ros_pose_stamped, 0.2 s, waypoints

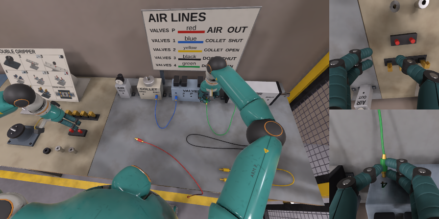R 592 -272 62, 5 1 -100, -5 100 1, 4, tips 0 -11 145, 12 10 146, -12 10 146. L 349 321 159, 8 -1 -100, 16 99 0, 40, tips 0 29 145, 12 -28 147, -12 -28 146. Base. Camera 106 -171 732, 51 14 -85, 13 -99 -8
right_pose: {position: {x: 0.5916, y: -0.2718, z: 0.0620}, orientation: {x: -0.024, y: 0.999, z: 0.006, w: 0.024}}
right_gripper: {position: 0.0038}
right_thumb: {thumb_x: 0.0000, thumb_y: -0.0110, thumb_z: 0.1454}
right_index: {index_x: 0.0115, index_y: 0.0098, index_z: 0.1456}
right_middle: {middle_x: -0.0115, middle_y: 0.0100, middle_z: 0.1458}
left_pose: {position: {x: 0.3491, y: 0.3207, z: 0.1593}, orientation: {x: 0.082, y: 0.996, z: -0.004, w: 0.043}}
left_gripper: {position: 0.0398}
left_thumb: {thumb_x: 0.0000, thumb_y: 0.0290, thumb_z: 0.1452}
left_index: {index_x: 0.0115, index_y: -0.0279, index_z: 0.1466}
left_middle: {middle_x: -0.0115, middle_y: -0.0279, middle_z: 0.1465}
base: {forward: 0.0000, left: 0.0000, turn_left: 0.000}

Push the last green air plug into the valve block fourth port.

right_pose: {position: {x: 0.5920, y: -0.2718, z: 0.0614}, orientation: {x: -0.023, y: 0.999, z: 0.006, w: 0.024}}
right_gripper: {position: 0.0000}
right_thumb: {thumb_x: 0.0000, thumb_y: -0.0073, thumb_z: 0.1440}
right_index: {index_x: 0.0115, index_y: 0.0080, index_z: 0.1449}
right_middle: {middle_x: -0.0115, middle_y: 0.0062, middle_z: 0.1445}
left_pose: {position: {x: 0.3493, y: 0.3206, z: 0.1592}, orientation: {x: 0.082, y: 0.996, z: -0.004, w: 0.042}}
left_gripper: {position: 0.0397}
left_thumb: {thumb_x: 0.0000, thumb_y: 0.0291, thumb_z: 0.1452}
left_index: {index_x: 0.0115, index_y: -0.0284, index_z: 0.1465}
left_middle: {middle_x: -0.0115, middle_y: -0.0276, middle_z: 0.1464}
